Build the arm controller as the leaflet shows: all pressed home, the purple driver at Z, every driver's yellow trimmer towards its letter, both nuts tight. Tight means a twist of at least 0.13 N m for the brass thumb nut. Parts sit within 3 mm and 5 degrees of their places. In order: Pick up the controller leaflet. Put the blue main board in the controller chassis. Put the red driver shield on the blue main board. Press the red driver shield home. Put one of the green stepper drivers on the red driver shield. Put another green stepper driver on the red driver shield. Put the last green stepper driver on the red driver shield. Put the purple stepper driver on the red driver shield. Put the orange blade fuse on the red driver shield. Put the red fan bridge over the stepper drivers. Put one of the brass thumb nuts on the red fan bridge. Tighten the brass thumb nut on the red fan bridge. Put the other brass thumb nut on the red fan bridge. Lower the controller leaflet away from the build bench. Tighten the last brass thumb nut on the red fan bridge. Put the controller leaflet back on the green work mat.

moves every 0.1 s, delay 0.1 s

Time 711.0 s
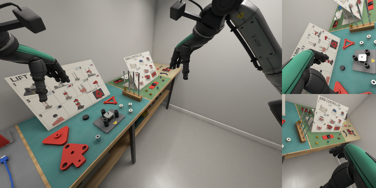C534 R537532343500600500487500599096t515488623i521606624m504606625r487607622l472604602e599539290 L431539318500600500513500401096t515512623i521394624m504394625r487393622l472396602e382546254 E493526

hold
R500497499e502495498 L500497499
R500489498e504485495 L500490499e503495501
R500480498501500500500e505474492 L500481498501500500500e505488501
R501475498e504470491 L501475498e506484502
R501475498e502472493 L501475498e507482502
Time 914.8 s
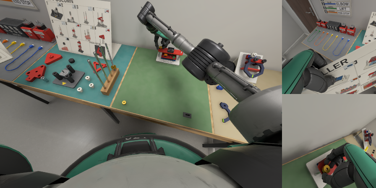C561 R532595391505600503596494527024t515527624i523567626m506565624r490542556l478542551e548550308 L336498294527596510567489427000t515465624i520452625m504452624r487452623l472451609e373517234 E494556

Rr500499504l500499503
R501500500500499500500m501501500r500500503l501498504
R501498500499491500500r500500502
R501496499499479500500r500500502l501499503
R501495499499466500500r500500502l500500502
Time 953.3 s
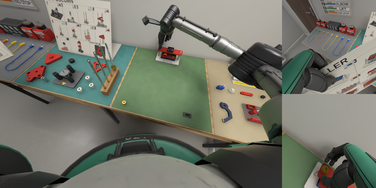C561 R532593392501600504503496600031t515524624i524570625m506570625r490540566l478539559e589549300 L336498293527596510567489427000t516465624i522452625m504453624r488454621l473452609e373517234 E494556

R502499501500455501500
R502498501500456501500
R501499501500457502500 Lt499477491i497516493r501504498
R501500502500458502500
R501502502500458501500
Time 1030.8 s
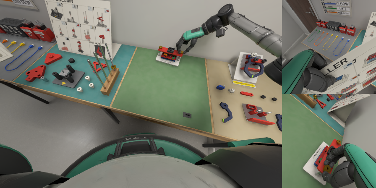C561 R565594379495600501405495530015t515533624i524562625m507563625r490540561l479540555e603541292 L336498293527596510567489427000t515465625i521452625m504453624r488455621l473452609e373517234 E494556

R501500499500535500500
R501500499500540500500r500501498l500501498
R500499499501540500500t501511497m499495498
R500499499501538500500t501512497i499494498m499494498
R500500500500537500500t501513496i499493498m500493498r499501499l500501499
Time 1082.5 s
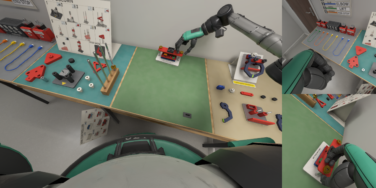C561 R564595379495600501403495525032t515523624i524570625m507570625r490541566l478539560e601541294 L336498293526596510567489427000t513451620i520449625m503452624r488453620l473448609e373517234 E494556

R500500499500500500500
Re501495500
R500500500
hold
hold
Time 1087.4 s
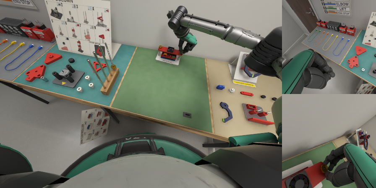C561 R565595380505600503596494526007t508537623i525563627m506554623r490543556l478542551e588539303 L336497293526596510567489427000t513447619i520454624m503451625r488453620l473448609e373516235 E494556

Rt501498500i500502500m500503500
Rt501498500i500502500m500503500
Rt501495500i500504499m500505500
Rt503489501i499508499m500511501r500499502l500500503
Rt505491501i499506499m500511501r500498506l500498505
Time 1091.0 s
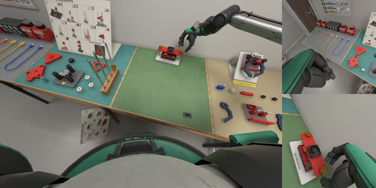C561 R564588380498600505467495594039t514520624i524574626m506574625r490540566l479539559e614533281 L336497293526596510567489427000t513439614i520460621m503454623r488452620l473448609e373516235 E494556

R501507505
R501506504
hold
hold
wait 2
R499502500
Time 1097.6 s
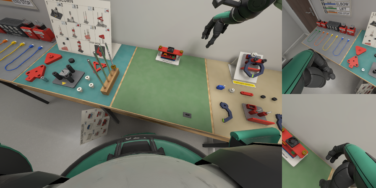C561 R583563358500600503507497600051t515514624i524580625m507580625r490540566l479539559e625528259 L336497293527596510567489427000t513439614i520460621m503454623r488452620l473448609e373517234 E494556

R534468460498486500500
R535471458498485500500e508502454
R535473456498484500500e504506457
R533476458498484500500
R525483469498488500500
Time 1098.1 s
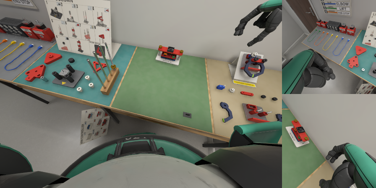C561 R601548336500600502479498598051t515514624i524580625m507580625r490540566l479539559e628529236 L336497293527596510567489427000t513439614i520460621m503454623r488452620l473448609e373516235 E494556

R514490481498492501500
R506495492
R502499499499499500500
hold
R500500500
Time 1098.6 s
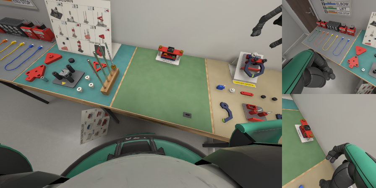C561 R605545331500600500472500596051t515514624i524580625m507580625r490540566l479539559e628530232 L336497293526596510567489427000t513439614i520460621m503454623r488452620l473448609e373516234 E494556

hold
B497502498
B491506494
B484510490
B479513486
B473517482
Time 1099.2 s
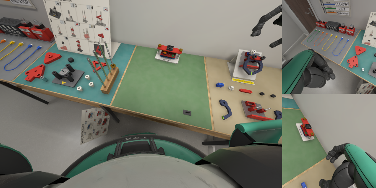C561 R605545331500600500472500596051t515514624i524580625m507580625r490540566l479539559e627530229 L336497293526596510567489427000t513439614i520460621m503454623r488452620l473448609e372516233 E494556

B468521479
B464524476
B460526474
B457528472
B455529471
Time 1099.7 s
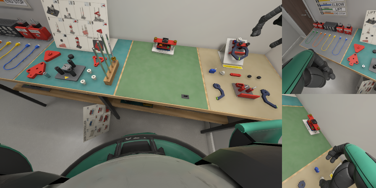C561 R605545331500600500472500596051t515514624i524580625m507580625r490540566l479539559e626530228 L336497293526596510567489427000t513439614i520460621m503454623r488452620l473448609e371516233 E494556

B454530470
B454530469
B455530470
B457528471
B459527473
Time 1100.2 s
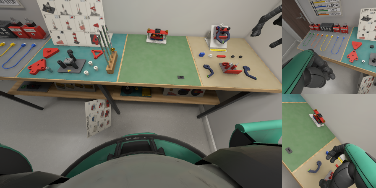C561 R605545331500600500472500596051t515514624i524580625m507580625r490540566l479539559e626530229 L336497293526596510567489427000t513439614i520460621m503454623r488452620l473448609e372516234 E494556

B462525475
B466522478
B471518481
B477515485
B483511489
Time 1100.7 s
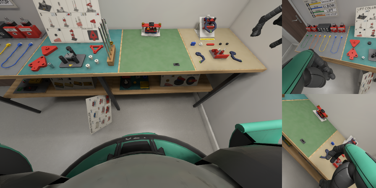C561 R605545331500600500472500596051t515514624i524580625m507580625r490540566l479539559e627530231 L336497293527596510567489427000t513439614i520460621m503454623r488452620l473448609e372517235 E494556

B489507492
B495503496
hold
hold
hold
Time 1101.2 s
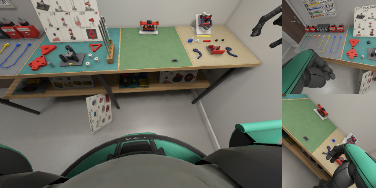C561 R605545331500600500472500596051t515514624i524580625m507580625r490540566l479539559e628530232 L336497293527596510567489427000t513439614i520460621m503454623r488452620l473448609e373516235 E494556

hold
hold
hold
L501498501
L501496502501501501500
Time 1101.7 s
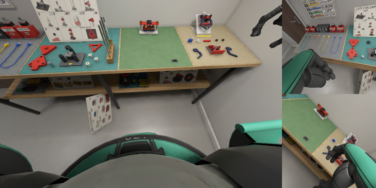C561 R605545331500600500472500596051t515514624i524580625m507580625r490540566l479539559e628530232 L336497293527596510567489427000t513439614i520460621m503454623r488452620l473448609e373516235 E494556

L501493503503501503500
L502491504504502504500
L503488505504502504500
L503485507505503505500e501497509
L504482508507503506500e501499509
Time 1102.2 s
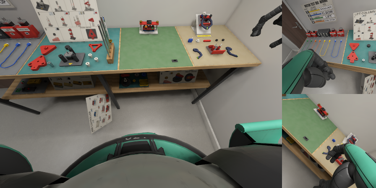C561 R605545331500600500472500596051t515514624i524580625m507580625r490540566l479539559e628530232 L337492296521597515566497424000t513439614i520460621m503454623r488452620l473448609e373515237 E494556

L505481509508504507500e501499507
L504478508509504507500e502499507
L505476508510504507500e502498509
L506475509511504508500e502500511
L506474509512504509500e502501512
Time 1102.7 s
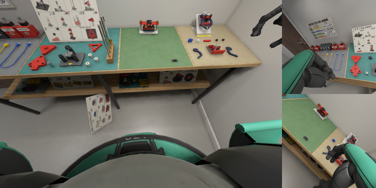C561 R605545331500600500472500596051t515514624i524580625m507580625r490540566l479539559e628530232 L339480301510595530559518421000t513439614i520460621m503454623r488452620l473448609e374515242 E494556

L505473508512504509500e503501512
L504472506513504509500e503500512
L503472505515504508500e503502513
L501473503515503508500e504504515
L498475501516502508500e504506516
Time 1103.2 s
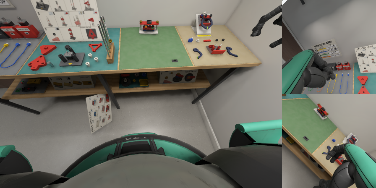C561 R605545331500600500472500596051t515514624i524580625m507580625r490540566l479539559e628530232 L341465305498585553547547426000t513439614i520460621m503454623r488452620l473448609e376515249 E494556

L495477499517502506500e504507515
L493480498517502505500e504509514
L497485502517504503500e506510519
Re500500500 L506492512517510499500e510512524
L515498521518517496500e513515530
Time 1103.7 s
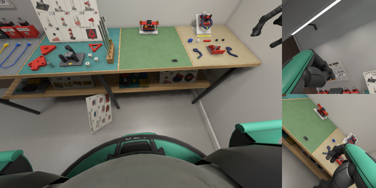C561 R605544330500600500472500596051t515514624i524580625m507580625r490540566l479539559e628530233 L339453307496564577538572442000t513439614i520460621m503454623r488452620l473448609e379519259 E494556

L515504522519519494500e515520530
L510514520519518491500e516525529
L503519516519517488500e518525527
L495528514519515486500e520528525
L489534510520511486500e523530524
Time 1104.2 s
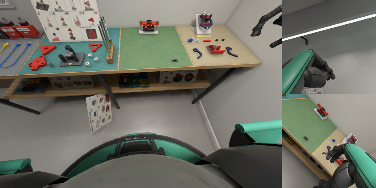C561 R605545331500600500472500596051t515514624i524580625m507580625r490540566l479539559e628530232 L345459318532530590535585459000t513439614i520460621m503454623r488452620l473448609e389533275 E494556

L481524496527498492500e530528526
L473505472535476502500e536519529
L466499450535457506500e541510530
L462512437528447501500e544505528
L462536431519443493500e547504525
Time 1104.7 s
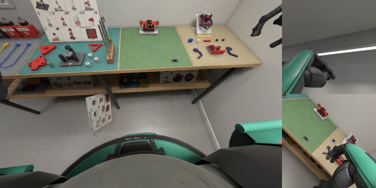C561 R605545331500600500472500596051t515514624i524580625m507580625r490540566l479539559e628530232 L330466305497475597537589525000t513439614i520460621m503454623r488452620l473448609e409543289 E494556

L464565428509441483500e550504522
L465604429499445470500e550510516
L472640431491454458500e543521507
L491656437482462455500
L508636470468476465500
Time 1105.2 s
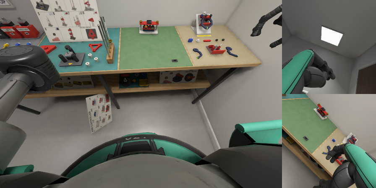C561 R605545331500600500472500596051t515514624i524580625m507580625r490540566l479539559e627530232 L310521266412502548534574558000t513439614i520460621m503454623r488452620l473448609e433553295 E494556

L515602511458493477500
L517584531455504483500
L516584534460511485500
L509589535476521482500e509536472
L501588535496526477500e487532474
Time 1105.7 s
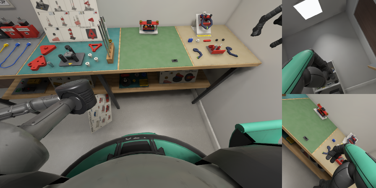C561 R605545331500600500472500596051t515514624i524580625m507580625r490540566l479539559e627530232 L318578273422559520561579500000t513439614i520460621m503454623r488452620l473448609e449576283 E494556

L501581529508525473500e476525477
L506572522511521470500e473520478
L512563513511518469500e474517478
L517556505510514469500e475515478
L520549499509511469500e477513478
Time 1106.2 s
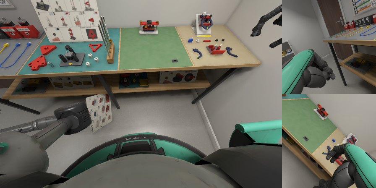C561 R605545331500600500472500596051t515514624i524580625m507580625r490540566l479539559e628530232 L324621286475582552588541477000t513439614i520460621m503454623r488452620l473448609e436588270 E494556

L520542495507509470500e479511479
L520535491505507472500e480509480
L519528489504505474500e483507481
L518522488503504476500e485505482
L517518488502503479500e487504484
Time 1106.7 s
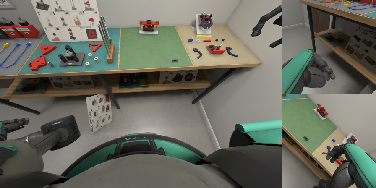C561 R605545331500600500472500596051t515514624i524580625m507580625r490540566l479539559e628530232 L337641282526575561594495467000t513439614i520460621m503454623r488452620l473448609e427592260 E494556

L514513489501502482500e489503487
L512510490501502485500
L510508492500502488500
L507505494500501491500
L505503496500500493500
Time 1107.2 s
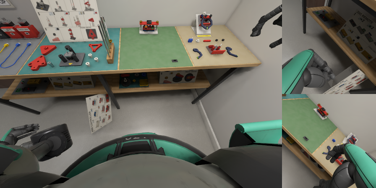C561 R605545331500600500472500596051t515514624i524580625m507580625r490540566l479539559e628530232 L345647277549563561587469463000t513439614i520460621m503454623r488452620l473448609e422594254 E494556

L502501497
hold
hold
hold
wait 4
R500501500 L500501500
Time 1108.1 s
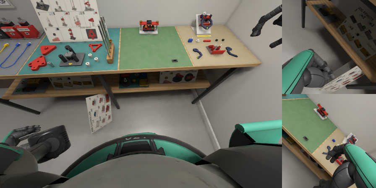C561 R605545331500600500472500596051t515514624i524580625m507580625r490540566l479539559e628530232 L346648276551561561586465463000t513439614i520460621m503454623r488452620l473448609e422594254 E494556

R500504500e500501499 L500504499e501507495
R500508500e499503498 L500508499e502514492
R500513501e499507499 L500513500e503519493
R500517501e499511499 L500516500500500500500e502523494
R500521501499500500500e498513498 L501521500e502526494
